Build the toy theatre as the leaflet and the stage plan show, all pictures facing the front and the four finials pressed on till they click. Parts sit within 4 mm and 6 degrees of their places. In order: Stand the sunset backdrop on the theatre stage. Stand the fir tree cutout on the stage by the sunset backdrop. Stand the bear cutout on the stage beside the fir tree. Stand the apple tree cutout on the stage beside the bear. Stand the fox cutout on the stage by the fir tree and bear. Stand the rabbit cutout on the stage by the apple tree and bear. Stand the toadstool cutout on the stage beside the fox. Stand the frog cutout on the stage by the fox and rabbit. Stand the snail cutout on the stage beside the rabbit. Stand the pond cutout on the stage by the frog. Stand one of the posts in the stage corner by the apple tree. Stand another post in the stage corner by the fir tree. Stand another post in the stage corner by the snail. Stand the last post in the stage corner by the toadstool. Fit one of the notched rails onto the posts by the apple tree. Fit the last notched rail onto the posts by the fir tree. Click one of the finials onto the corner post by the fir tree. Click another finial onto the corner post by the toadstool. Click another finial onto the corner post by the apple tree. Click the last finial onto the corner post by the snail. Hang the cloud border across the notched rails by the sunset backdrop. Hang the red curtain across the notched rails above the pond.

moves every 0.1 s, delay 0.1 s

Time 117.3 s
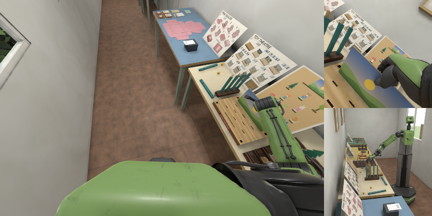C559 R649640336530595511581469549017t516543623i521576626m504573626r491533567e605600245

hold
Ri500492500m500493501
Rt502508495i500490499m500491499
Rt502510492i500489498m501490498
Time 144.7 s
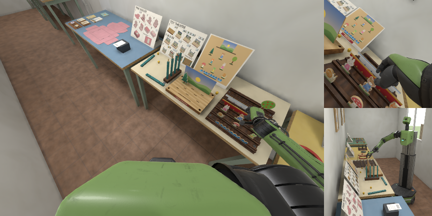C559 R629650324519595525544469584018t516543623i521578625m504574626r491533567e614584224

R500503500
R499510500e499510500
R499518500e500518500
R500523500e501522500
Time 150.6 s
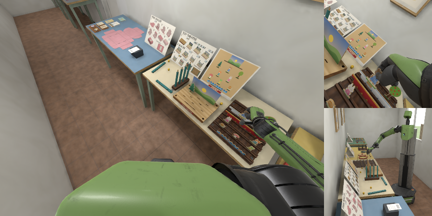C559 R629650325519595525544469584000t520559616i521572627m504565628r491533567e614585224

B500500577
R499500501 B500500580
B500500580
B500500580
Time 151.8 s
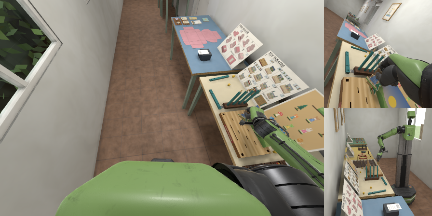C559 R629650324519595525543468585000t520559616i521572627m504565628r491533567e614584223

hold
hold
hold
R500499500500501500500
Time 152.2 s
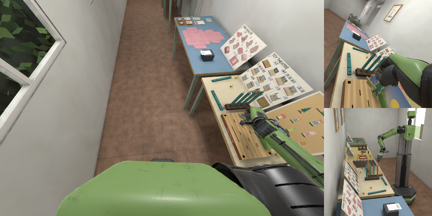C559 R629650324519595525543469585000t520559616i521572627m504565628r491533567e614584224

hold
hold
R507504497500504501500
R514509494500509501500
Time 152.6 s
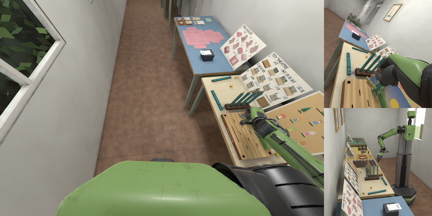C559 R629650324519595525544469584000t520559616i521572627m504565628r491533567e614584224

R522514491499514502500
R527516489499516502500
R530517488499518502500
R529516486499519502500
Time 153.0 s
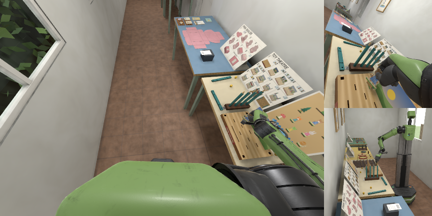C559 R638655321521596521558471576000t520559616i521572627m504565628r491533567e612589224

R528516486499518502500
R526514486499517501500
R523512488498516501500
R519509490499514501500
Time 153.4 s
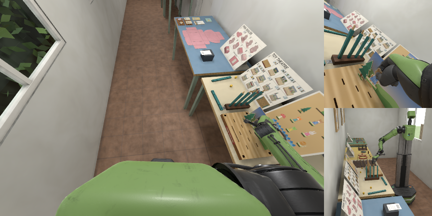C559 R649662314522596514577474559000t520559616i521572627m504565628r491533567e609595226

R513506492499509500500
R508503494499506500500
R505501496
R503501498500502500500
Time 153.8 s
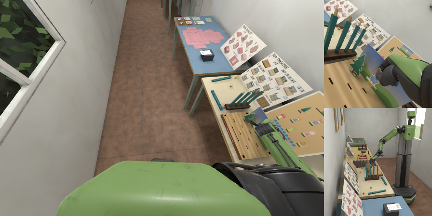C559 R655666311523597509585475547000t520559616i521572627m504565628r491533567e607598228

hold
R501500500500501500500
hold
hold
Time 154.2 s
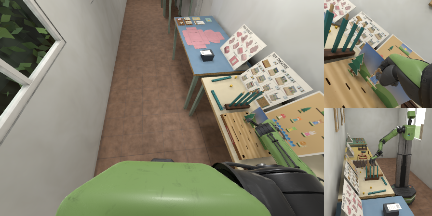C559 R656666310523597508586476545000t520559616i521572627m504565628r491533567e607598228

hold
hold
hold
R499499500
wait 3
R499502500
R499509500e500509500
R500517500e500518500
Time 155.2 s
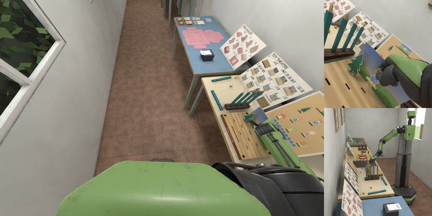C559 R656666310523597508586476545000t520559616i521572627m504565628r491533567e607598228

R500522500e500522500
R500520500e500520500
R499514500e500515500
hold
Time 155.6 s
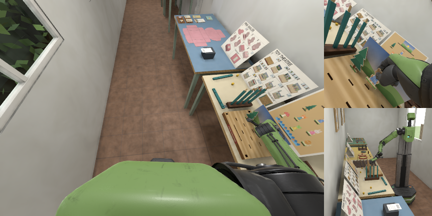C559 R656666310523597508586476545000t520559616i521572627m504565628r491533567e606598228

hold
R500499500
hold
hold
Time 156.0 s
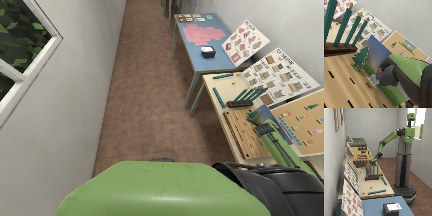C559 R656666310523597508586475545000t520559616i521572627m504565628r491533567e607598228

R500501500
R500503500
R500505500e500505500
hold
hold
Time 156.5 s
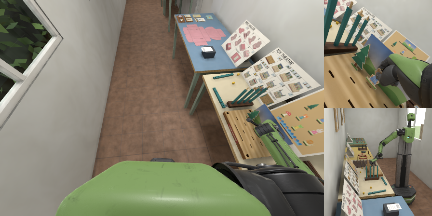C559 R656666310523597508586476545000t520559616i521572627m504565628r491533567e606598228

R500499500
hold
hold
hold
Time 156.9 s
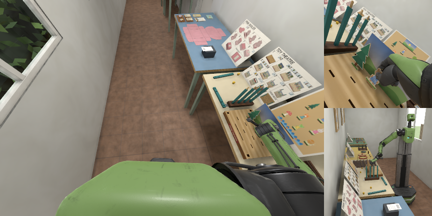C559 R656666310523597508586476545000t520559616i521572627m504565628r491533567e607598228

R500502500
R500506500e500506500
R500507500e501508500
hold
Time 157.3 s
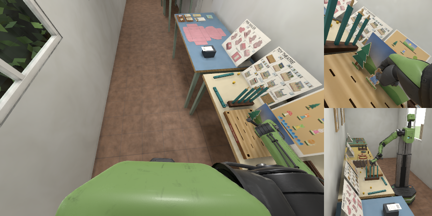C559 R656666310523597508586476545000t520559616i521572627m504565628r491533567e607597228

R500500500
hold
hold
hold
Rt495478509i500505500m500508500
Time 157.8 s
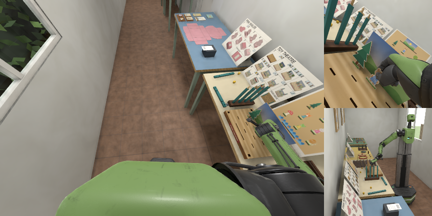C559 R656666310523597508586476545000t520559616i521572627m504565628r491533567e607598228

Rt493468511i500507500
Rt493468510i500509500m500507499
Rt497482504i500504499m500506499
Rt501505499i500500499m500502499
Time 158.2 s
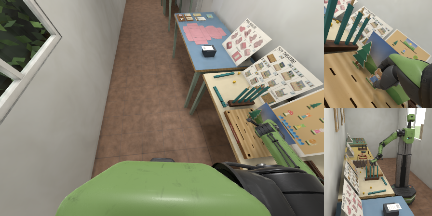C559 R656666310523597508586476545031t513530626i521580627m504572627r491533567e607598228

Rt502513498m500501499
Rt502513497i500498499
Rt501508498i500499499m500500499
hold
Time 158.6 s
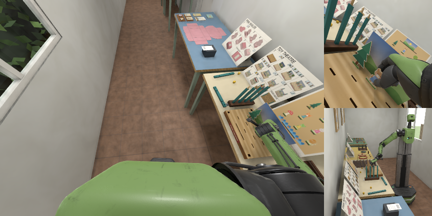C559 R656666310523597508586476545020t515541624i521578626m504574626r491533567e607598228

hold
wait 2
R500495500e500496500
R500487500e500487500
R500480500e500480500
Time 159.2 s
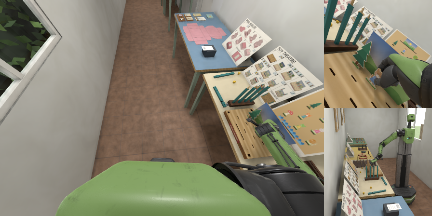C559 R656666310523597508586476545018t515543623i521578626m504574626r491533567e607598228

R499479500e499480501
R499484500e499485501
hold
hold
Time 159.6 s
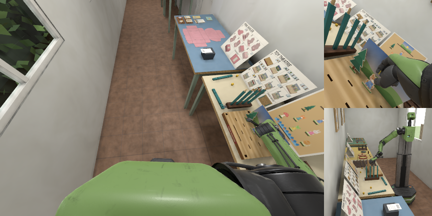C559 R656666310523597508586475545018t515543623i521578626m504574626r491533567e607598228

hold
R500499500
hold
R500498501
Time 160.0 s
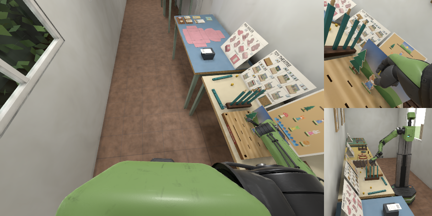C559 R656666310523597508586476545018t515543623i521578626m504574626r491533567e607598228

R499493506501496499500
R498485511502492498500
R497476516504488497500
R498470519504485496500
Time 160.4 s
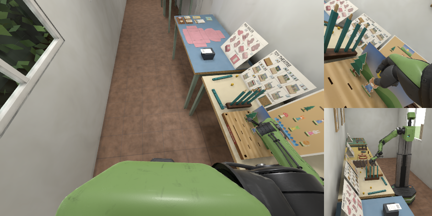C559 R655663312524596511583473549018t515543623i521578626m504574626r491533567e608596228

R505466519504484494500
R516465516503486493500
R530470507502490494500
R541480497501493495500
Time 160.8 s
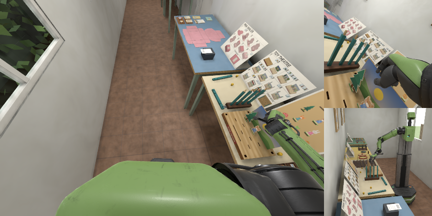C559 R658649320529593522569464563018t515543623i521578626m504574626r491533567e615584228

R546490485
R546499476499499499500
R544502469
R540502467499501501500
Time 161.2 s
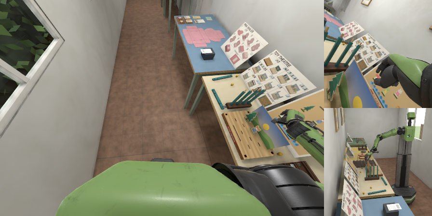C559 R676644315531592523563462568018t515543623i521578626m504574626r491533567e619575229

R538501464499501501500
R536500462499501501500
R533498461498502501500
R529496462499502502500
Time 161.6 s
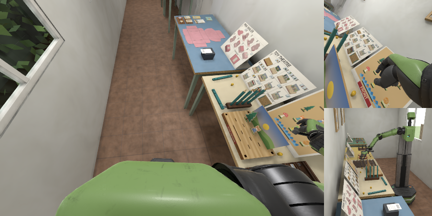C559 R692645300529593522564464568018t515543623i521578626m504574626r491533567e620572228

R523495466499502502500
R518495472
R512496481
R507498488500501500500
